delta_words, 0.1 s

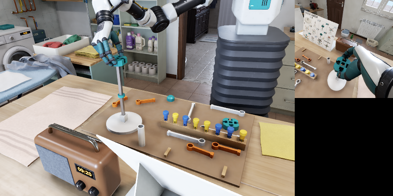R -118 258 752, 39 90 -18, -39 -2 -92, 52, tips 15 13 124, 23 80 126, 8 80 125, -10 43 56, -22 42 51. Base. Camera 553, -2 49 87, 100 4 0

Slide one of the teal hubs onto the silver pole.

R down 6 close 15t502517498i500488498m500495499r500500500l501499501 B500500500
